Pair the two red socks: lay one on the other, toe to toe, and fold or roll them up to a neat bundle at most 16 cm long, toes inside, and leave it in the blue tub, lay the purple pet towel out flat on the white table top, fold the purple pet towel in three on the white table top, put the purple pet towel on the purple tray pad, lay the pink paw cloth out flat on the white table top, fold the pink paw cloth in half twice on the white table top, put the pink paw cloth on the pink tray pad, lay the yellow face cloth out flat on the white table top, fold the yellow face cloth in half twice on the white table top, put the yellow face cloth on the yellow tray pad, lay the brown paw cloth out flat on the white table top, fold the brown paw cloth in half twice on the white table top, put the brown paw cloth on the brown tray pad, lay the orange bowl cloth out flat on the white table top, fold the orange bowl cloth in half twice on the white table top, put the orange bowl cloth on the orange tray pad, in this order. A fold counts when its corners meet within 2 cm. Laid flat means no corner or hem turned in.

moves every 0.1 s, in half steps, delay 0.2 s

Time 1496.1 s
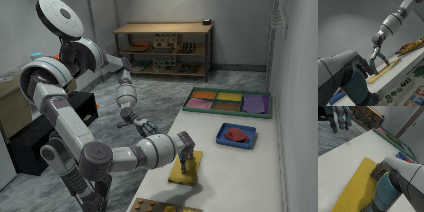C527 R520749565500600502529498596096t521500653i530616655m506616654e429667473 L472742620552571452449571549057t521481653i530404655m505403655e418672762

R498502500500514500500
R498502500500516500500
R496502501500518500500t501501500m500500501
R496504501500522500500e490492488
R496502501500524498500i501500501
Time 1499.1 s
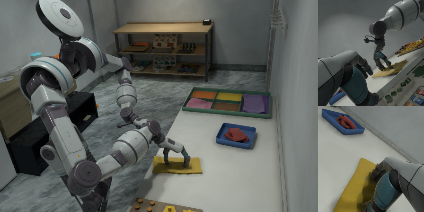C527 R506748568502600500597498478078t521509653i530607655m506608654e412693479 L472742620552571452449571549057t521481653i530404655m505403655e418672762

R487502504500512500500t501500500
R487504504
R489502504498504500500t500501500i500499500m500498500
R489502504
R490504504m500498500
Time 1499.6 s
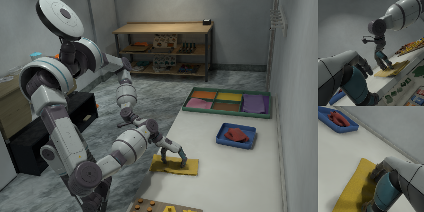C527 R503748569502600500595498469077t522509653i530607655m506606654e412695481 L473742620552571452449571549057t521481653i530404655m505403655e418672762

R492504501i500498500
R492502501m500498500
R492502501
R492504501m500498500
R494504501
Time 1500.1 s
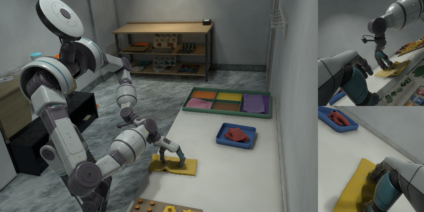C527 R501748570502600500595498468075t521510653i530605655m506605654e411695481 L473742620552571452449571549057t521481653i530404655m505403655e418672762

Ri500499500
R496502501t500501500
hold
Ri500499500
Ri500498500m500498500
